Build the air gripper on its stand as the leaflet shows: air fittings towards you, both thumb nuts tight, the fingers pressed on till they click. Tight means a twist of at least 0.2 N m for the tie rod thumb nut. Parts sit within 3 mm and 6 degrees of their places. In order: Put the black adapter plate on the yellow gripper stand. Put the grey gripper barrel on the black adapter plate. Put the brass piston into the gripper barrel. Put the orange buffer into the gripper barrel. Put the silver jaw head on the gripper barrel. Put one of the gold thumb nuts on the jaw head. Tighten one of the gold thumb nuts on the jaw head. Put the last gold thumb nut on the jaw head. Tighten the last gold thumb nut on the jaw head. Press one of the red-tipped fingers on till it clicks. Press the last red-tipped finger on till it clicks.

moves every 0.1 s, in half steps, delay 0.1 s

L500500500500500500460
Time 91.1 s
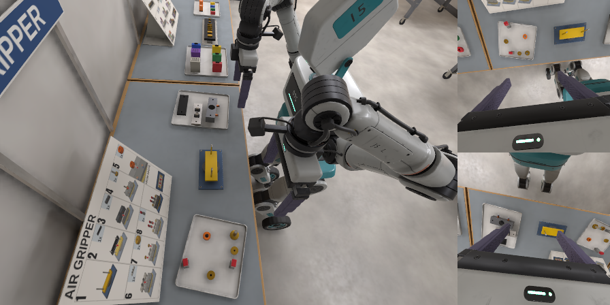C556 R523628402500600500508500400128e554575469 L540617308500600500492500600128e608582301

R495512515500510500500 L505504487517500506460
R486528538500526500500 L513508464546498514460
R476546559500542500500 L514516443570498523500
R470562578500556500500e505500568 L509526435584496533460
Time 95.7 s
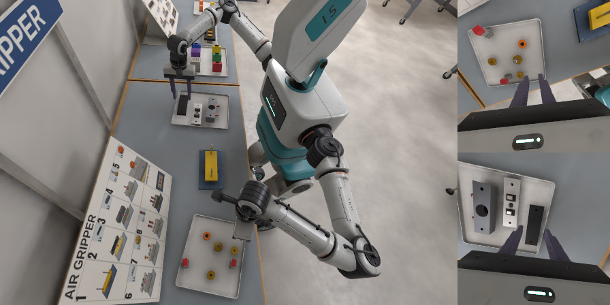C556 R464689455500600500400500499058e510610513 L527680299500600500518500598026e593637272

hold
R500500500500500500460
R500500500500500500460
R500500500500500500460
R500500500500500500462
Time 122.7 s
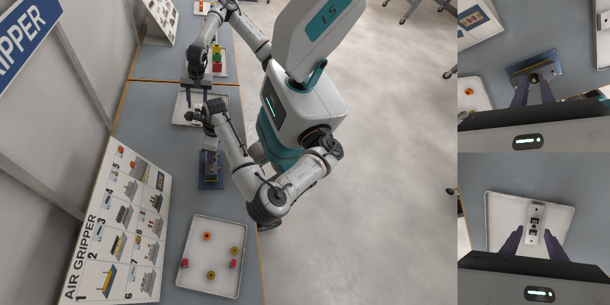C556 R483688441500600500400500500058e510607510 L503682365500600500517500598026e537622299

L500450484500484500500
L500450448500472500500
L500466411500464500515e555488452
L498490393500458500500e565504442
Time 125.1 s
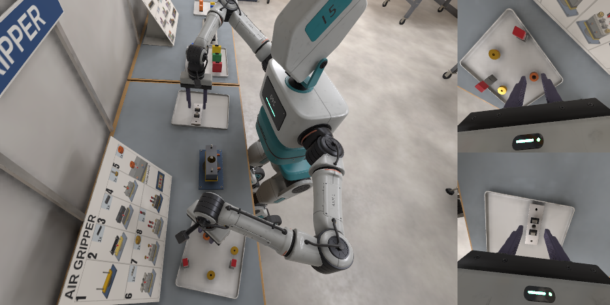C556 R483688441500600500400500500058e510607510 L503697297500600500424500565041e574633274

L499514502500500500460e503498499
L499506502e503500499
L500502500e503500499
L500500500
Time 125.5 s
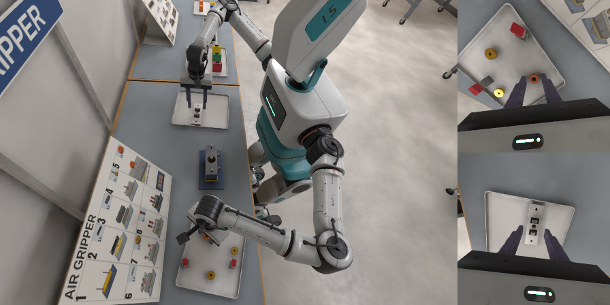C556 R483688441500600500400500500058e510607510 L503700297500600500424500564041e574634274

hold
hold
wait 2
L500474509
L499446522
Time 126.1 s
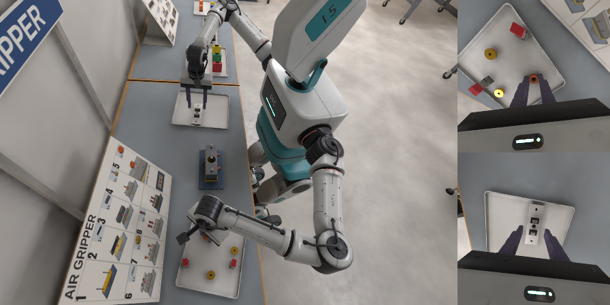C556 R483688441500600500400500500058e510607510 L503700297500600500424500565026e574633274

L501434557
L501436587
L502440603e456466519
L502444607
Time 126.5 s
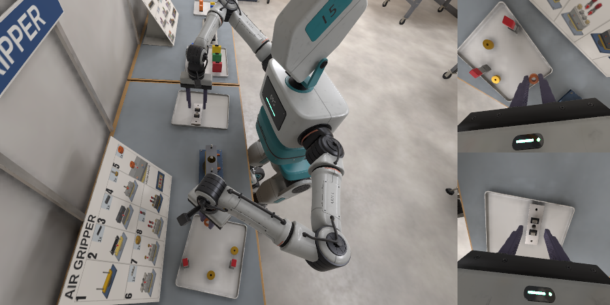C556 R483688441500600500400500500058e510607510 L503687308499600499424500565026e570629276

L503448608
L502452610
L502456612
L501462614e440460549
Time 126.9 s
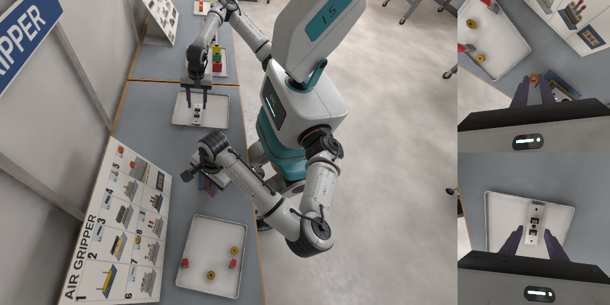C556 R483688441500600500400500500058e510607510 L503675332500600499424500564026e557622283

L501470614e440460557
L502480610e443470560
L502500590e456484549
L499516561
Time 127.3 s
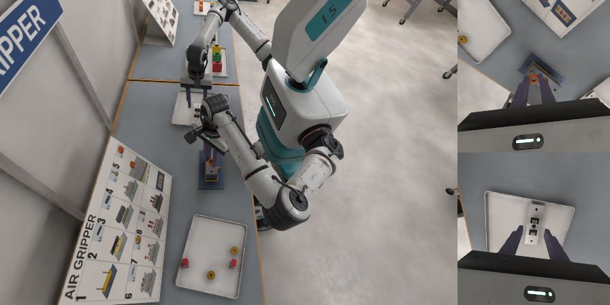C556 R483688441500600500400500500058e510607510 L503669357500600499424501565026e544614295

L500522530
L502520510
L499516502502500501500
L498510499
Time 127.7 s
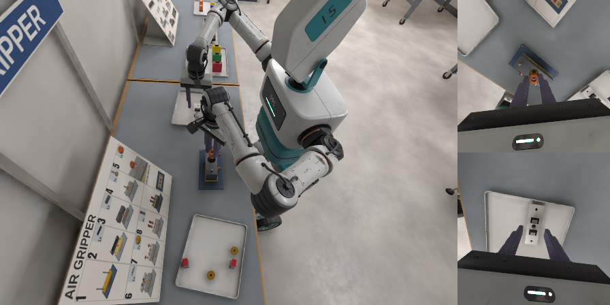C556 R483688441500600500400500500058e510607510 L503673365500600500424500565026e539614300

L500506500
L500504500
hold
hold
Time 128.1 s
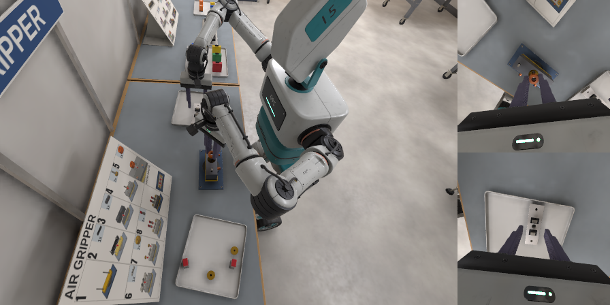C556 R483688441500600500400500500058e510607510 L503674366500600500424500564026e539615300

hold
L502506501
L502512501
L500516500
L498516499
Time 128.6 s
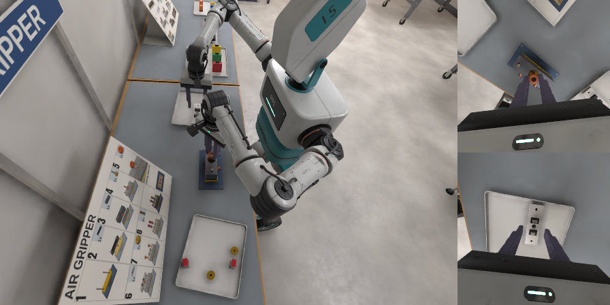C556 R483688441500600500400500500058e510607510 L503676366500600500424500565026e539615300

L500514500
L502514501
L500516500
L500516500
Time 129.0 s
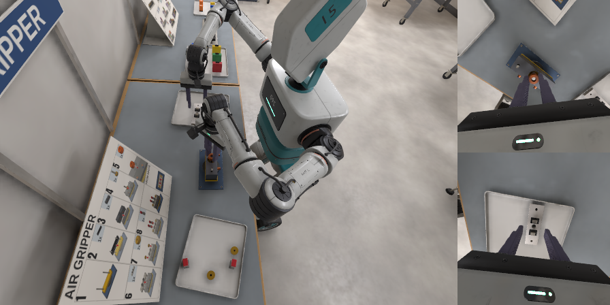C556 R483688441500600500400500500058e510607510 L503679366500600500424500564026e538617299

L500514500
L500510500
L500506500
hold
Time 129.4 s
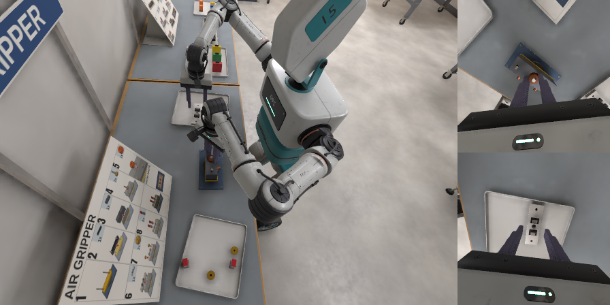C556 R483688441500600500400500500058e510607510 L503682366500600500424500565026e538618299

hold
hold
R500520500 L500498500500500500515
R498540499
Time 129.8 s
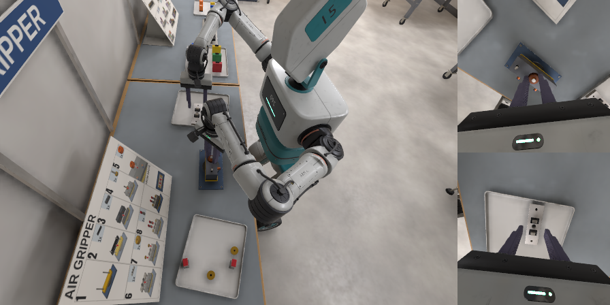C556 R483689441500600500400500500058e510607510 L503682366500600500424500565026e538619299

R497550501
R500550500
R502538501
R500522500500500500460
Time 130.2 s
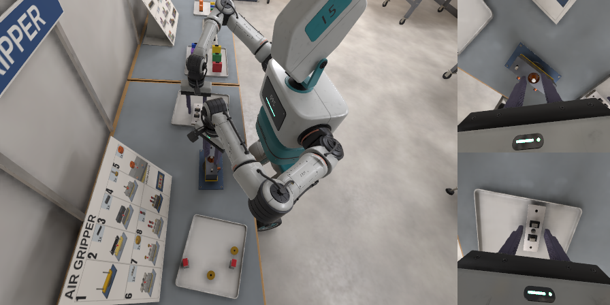C556 R483699441500600500400500501058e507611509 L503682366500600500424500565041e538618299

R500510500500500500460
R500504500500500500460
hold
R500500500500500500460
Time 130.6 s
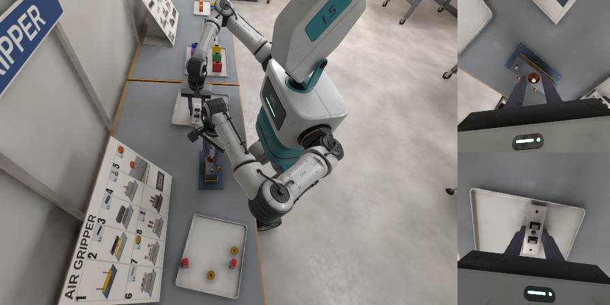C556 R483701441500600500400500500044e507612509 L503682366500600500424500565041e538618299

R500500500500500500490
R500500500500500500490
R500500500500500500490
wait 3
R501472494 L500472496
R504444484e508472493 L500448484
R509424457500498500500e500458470 L502452445
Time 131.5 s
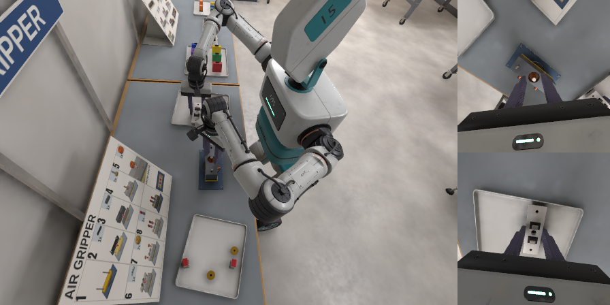C556 R483697440500600500400500501044e507611509 L503678365500600500424500565041e538618299

R517422430e490454447 L505476405
R524430408500498500500e484454428 L505496385
R526442400e483458416 L504508382
R528452397500496500500e485464408 L505512385
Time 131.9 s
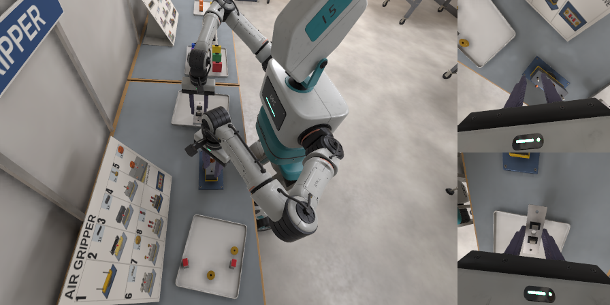C556 R487682424500600501400500499044e505602498 L504674344499600501424499565041e550618289

R528460392e489472406 L505516385
R527466390e493476403 L503520384
R527470390497498501500e498482402 L505522385
R528476388e502488399 L504524386
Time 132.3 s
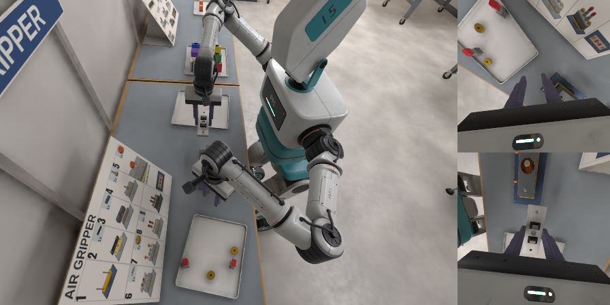C556 R494673400500600501400500497044e503595476 L505677319500600501424499565041e565624279

R530480389498498499500e507494397 L504524386
R529486391500498500500 L504526386
R526494396499498502500 L504528386
R521502418497498501500 L503530388
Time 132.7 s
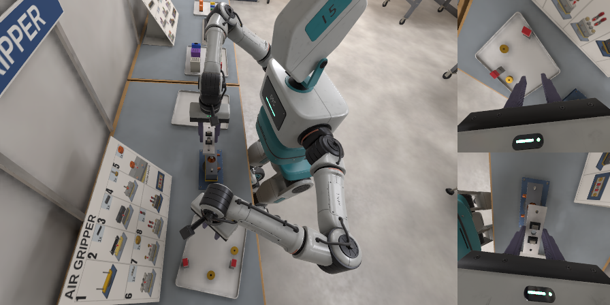C556 R500670376500600501400500496044e505593453 L506683294500600501424499565041e577629274

R514508444497498501500 L504530391
R505512469 L502526406
R502514488 L503522427
R499512497 L500518453
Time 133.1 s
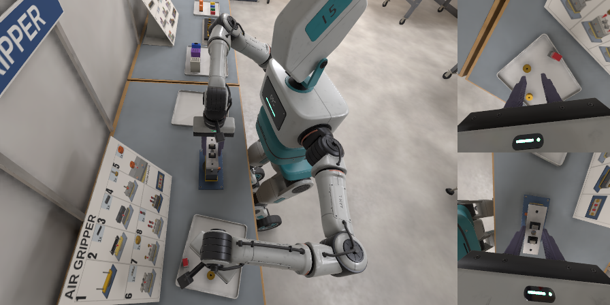C556 R503672365500600500400500495044e507596440 L508689272500600501424499565041e582633273

R500508500 L500512475
R499504502 L498506490
R499502502
hold
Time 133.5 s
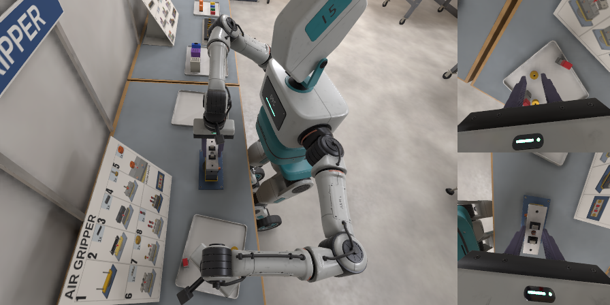C556 R503674365500600500400500495044e507597439 L508692267500600500424500565041e582634273

R500500500
hold
hold
R501504503
R501508503
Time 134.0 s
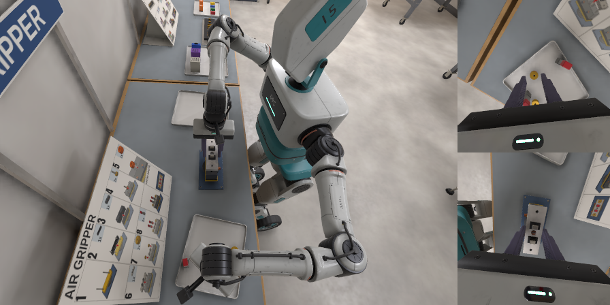C556 R503674365500600500400500495044e507597439 L508692267500600500424500565041e582634273

R499512502
R500514500
R502514501
R502512501
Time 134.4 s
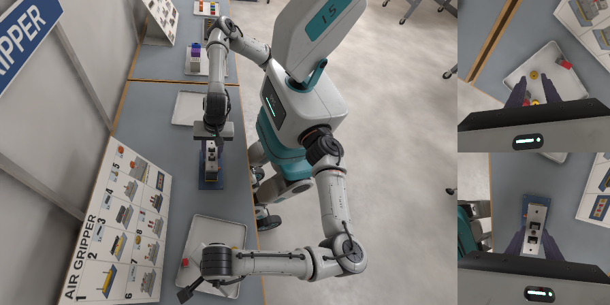C556 R503677365500600500400500495044e506598440 L508692267500600500424500565041e582634273

R500510500
R500510500
R500506500
R500502500
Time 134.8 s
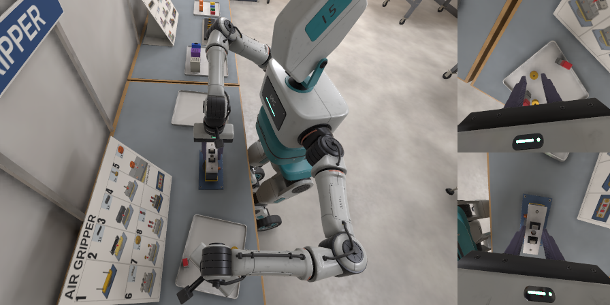C556 R503680366500600500400500495044e505599439 L508692267500600500424500565041e582634273

R498502499
R498504499
R500506500
R500506500
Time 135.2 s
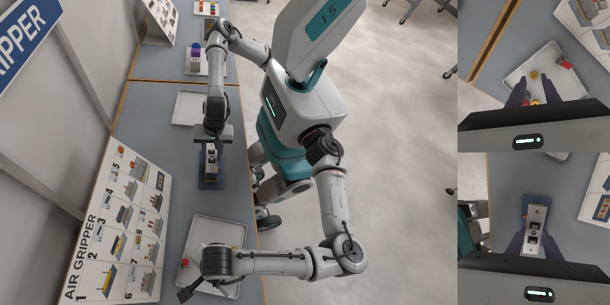C556 R503681365500600500400500495044e505600439 L508692267500600500424500565041e582634273

R500506500
R502506501
R502504501
hold
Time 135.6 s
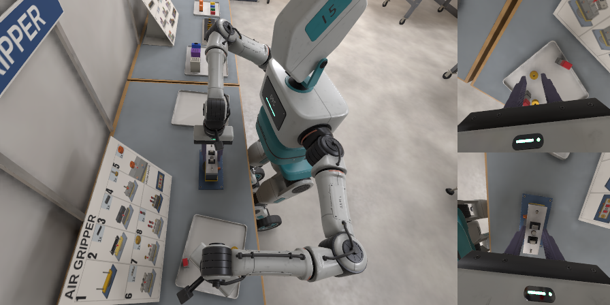C556 R503682366500600500400500495044e505600439 L508692267500600500424500565041e582634273

R500500500
hold
R500502500500500500514 L500502500
R500500500 L500512500e500498500
L500524500e504496500
L500530500e503504499
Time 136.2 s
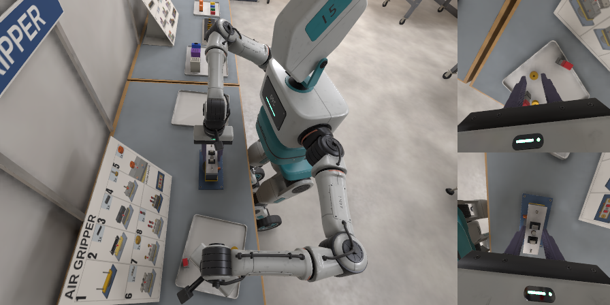C556 R503682366500600500400500495044e505600439 L508694267500600500424500565041e582633273

L500528500e503510499
L500522500e500502500
R500498500 L500514500500500500460
hold
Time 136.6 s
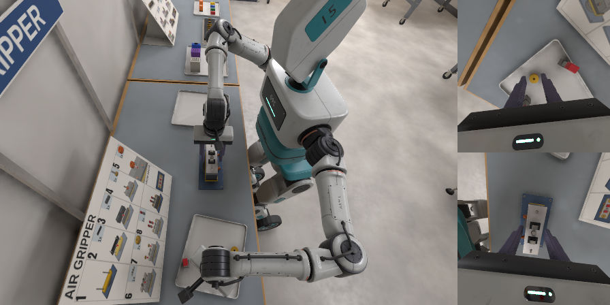C556 R503682366500600500400500495058e505600439 L508699267500600500424500564041e583634273

L500504500
hold
hold
hold
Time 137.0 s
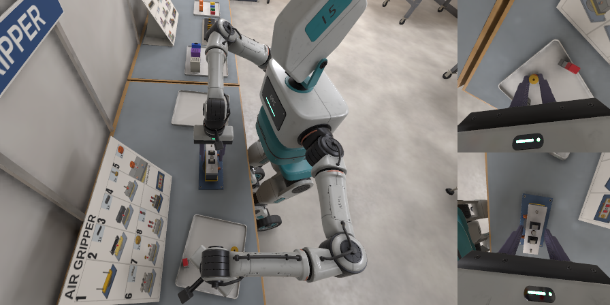C556 R503682366500600500400500495058e505600439 L508700267500600500424500565025e583634273

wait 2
R497476510 L500478518500496500500
R492450528e506472531 L499458540500492500500
R480444562e500464564 L497448573500488500500
R472454591e492472591 L496450597500484500500
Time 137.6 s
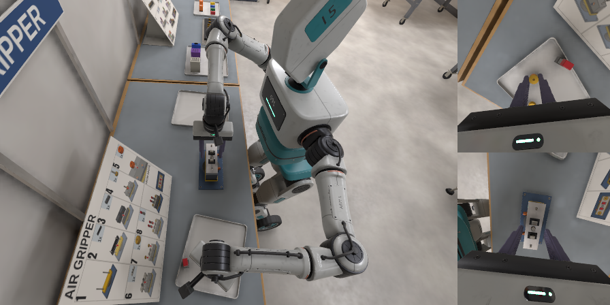C556 R502677368500600500400500495058e506597442 L508695271500600500422500562025e583633273

R466464606e491480606 L495454611500484500500
R464472610e495488606 L496456614503482499500
R465478613e500496606 L495460615503482499500
R464482614e507504606 L495462615501482498500
